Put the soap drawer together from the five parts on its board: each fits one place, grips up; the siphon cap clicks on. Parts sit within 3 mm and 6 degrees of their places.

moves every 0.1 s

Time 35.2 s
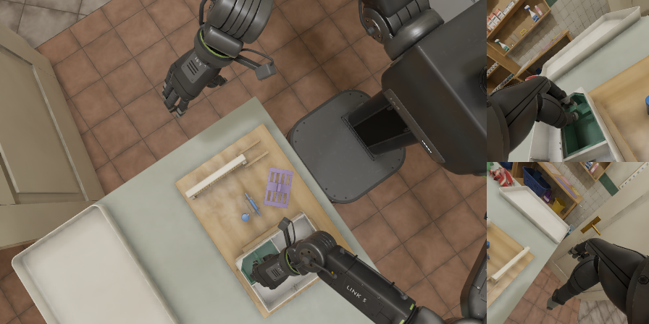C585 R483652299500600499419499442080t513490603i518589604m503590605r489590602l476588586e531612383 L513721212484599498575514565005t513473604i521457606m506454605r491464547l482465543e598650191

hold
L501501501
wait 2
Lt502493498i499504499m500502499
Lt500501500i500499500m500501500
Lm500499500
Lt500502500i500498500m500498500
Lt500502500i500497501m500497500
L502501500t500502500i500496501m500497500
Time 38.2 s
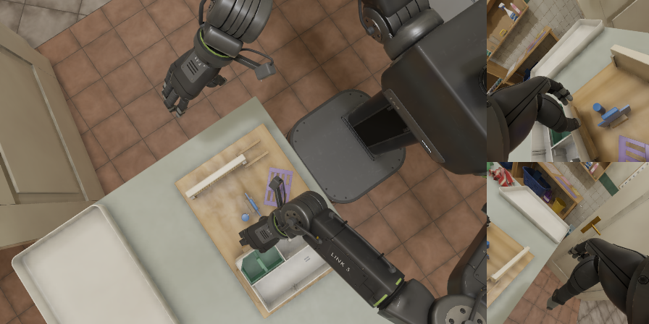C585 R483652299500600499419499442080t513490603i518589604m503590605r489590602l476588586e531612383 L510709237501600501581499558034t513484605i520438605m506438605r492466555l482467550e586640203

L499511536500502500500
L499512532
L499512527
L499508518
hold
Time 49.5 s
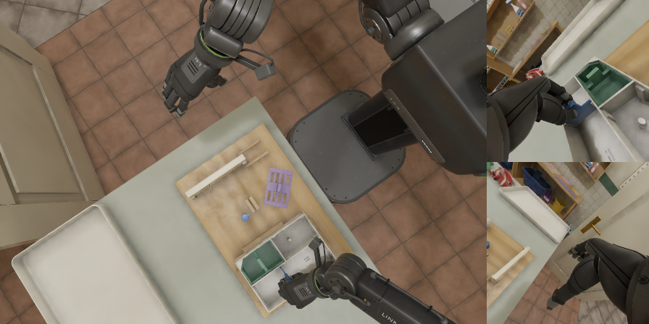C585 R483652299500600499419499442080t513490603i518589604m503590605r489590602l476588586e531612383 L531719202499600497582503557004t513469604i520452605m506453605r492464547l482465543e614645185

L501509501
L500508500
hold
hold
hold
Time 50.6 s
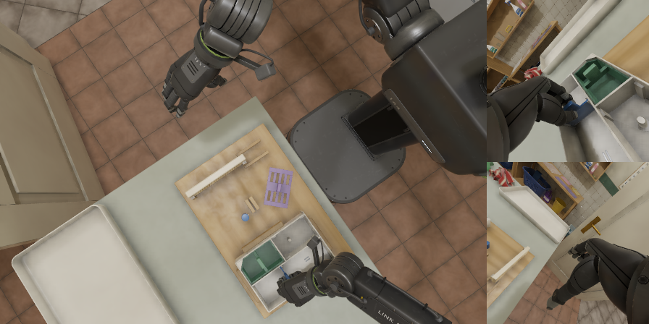C585 R483652299500600499419499442080t513490603i518589604m503590605r489590602l476588586e531612383 L531722202499600497582503557007t513471605i520451605m506451605r492464547l482465543e613647185

Lt500502500i500497500m500497500
Lt500508500i500492500m500492500r500500502l500500502
Lt500513500i500487500m500487500r500501503l500501502
Lt500515500i500486500m500485500r500502506l500502505
Li500490500r500501505l500501503
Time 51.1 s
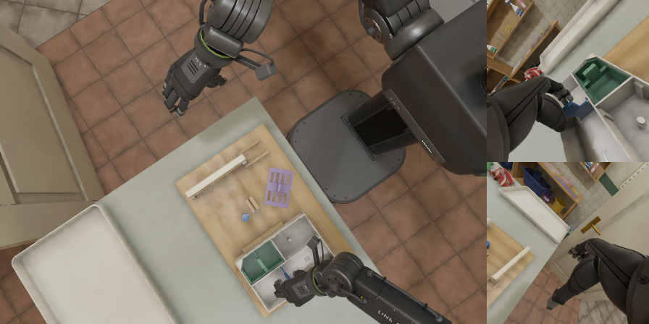C585 R483652299500600499419499442080t513490603i518589604m503590605r489590602l476588586e531612383 L531722202499600497582503557035t513484605i520437605m506436605r492466551l482467546e613647185

hold
Lr500500502l501500501
Lr500500502l501501502
L501493500
L502484500e503489501
L501478500r500500501l500500501
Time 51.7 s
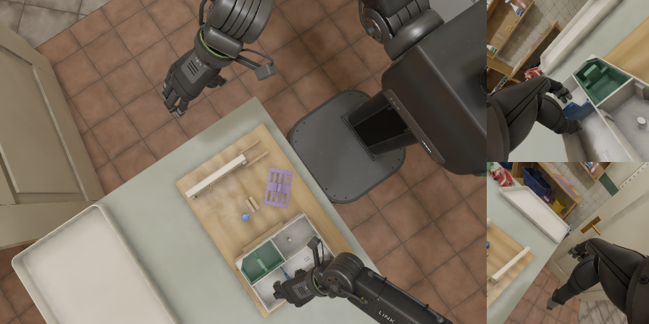C585 R483652299500600499419499442080t513490603i518589604m503590605r489590602l476588586e531612383 L531721202499600497582503557042t513488605i520434605m506433605r492466555l482468549e614646185

L501476501
L498478506
L493481512
L485485522501500500500
L478489530502500499500e471492513
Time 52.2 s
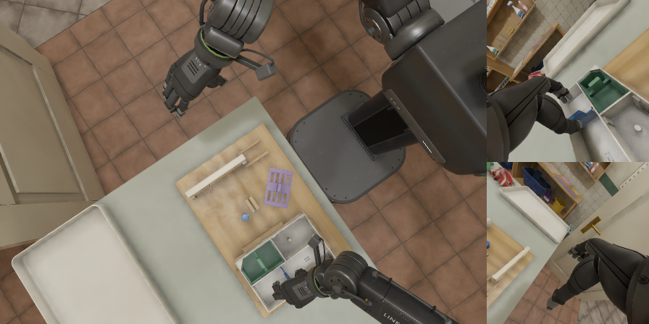C585 R483652299500600499419499442080t513490603i518589604m503590605r489590602l476588586e531612383 L529713205499600497582503557042t513488605i520434605m506433605r492466555l482468550e612642186

L473491538503500499500e463493518
L470493542503500499500e460493521
L470495544
L471498544
L472501543
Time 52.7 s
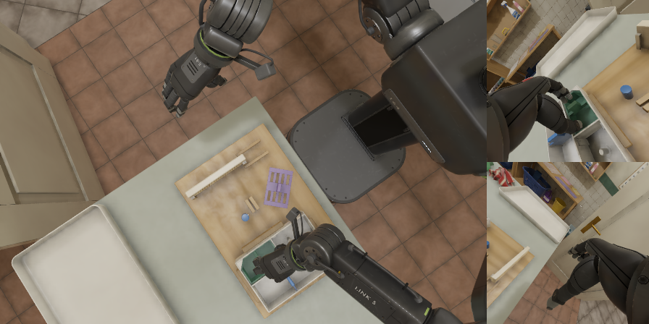C585 R483652299500600499419499442080t513490603i518589604m503590605r489590602l476588586e531612383 L518710221501600500582499558042t513488605i520434605m506433605r492466555l482468550e597640195

L472505542
L474509539e464508528
L477512535e468510526
L482515528e474511522
L486516520e480513517
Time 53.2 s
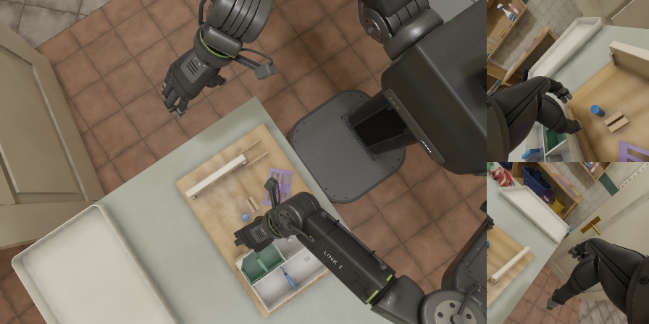C585 R483652299500600499419499442080t513490603i518589604m503590605r489590602l476588586e531612383 L507714236501600500582499558042t513488605i520434605m506433605r492466555l482468550e583643205

L491519513e485513513
L495522508
L498520505
hold
hold
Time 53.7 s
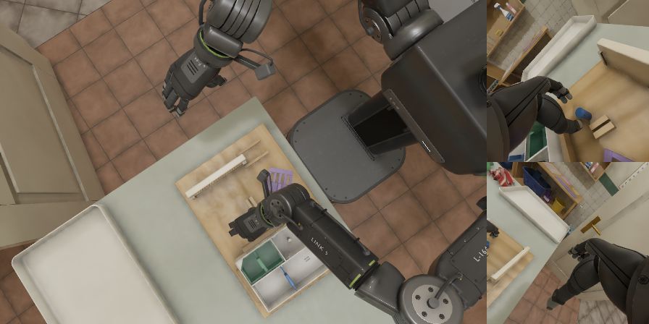C585 R483652299500600499419499442080t513490603i518589604m503590605r489590602l476588586e531612383 L504722240501600500582499558042t513488605i520434605m506433605r492466555l482468550e579648209

L501501500
hold
hold
L501503500
L501506500
L501509500
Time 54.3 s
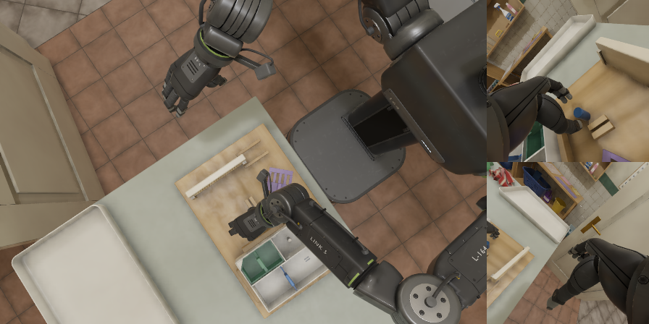C585 R483652299500600499419499442080t513490603i518589604m503590605r489590602l476588586e531612383 L504723240500600500582500557042t513488605i520434605m506433605r492466555l482468550e578649209

L501511500
L501513500
L501514500501501500500
L501513500
L501511500
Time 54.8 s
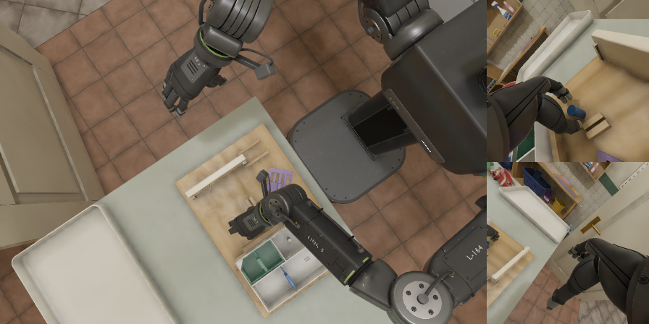C585 R483652299500600499419499442080t513490603i518589604m503590605r489590602l476588586e531612383 L504728240500600501582499557042t513488605i520434605m506433605r492466555l482468550e578652209

hold
hold
hold
hold
Lt500497500i500503500m500503500
Lt500495500i500505500m500505500
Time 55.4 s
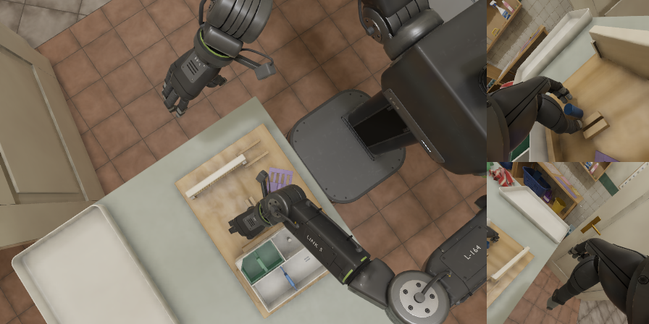C585 R483652299500600499419499442080t513490603i518589604m503590605r489590602l476588586e531612383 L504730240500600501582499557040t513487605i520435605m506434605r492466555l482468550e577653209

Lt500495500i500505500
Lt500495500i500505500m500505500
Lt500495500i500505500m500505500
Li500505500m500505500
Lt500495500i500505500m500505500
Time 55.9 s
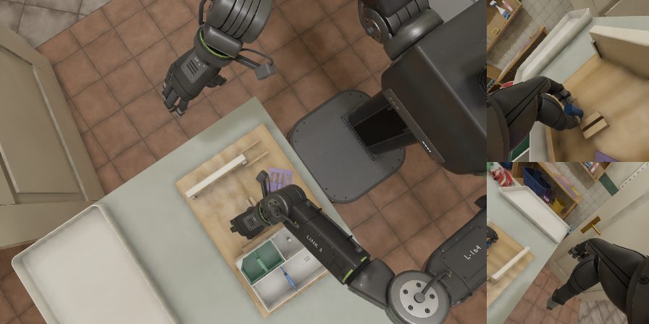C585 R483652299500600499419499442080t513490603i518589604m503590605r489590602l476588586e531612383 L504730240500600501582499557025t513480605i520443605m506442605r492466555l482468550e577653209

Lt500495500i500505500m500505500
Lt500495500i500505500m500505500
Lt500495500i500505500m500505500
Lt499495500i500505500m500505500
Lt499499500i500505500m499500500
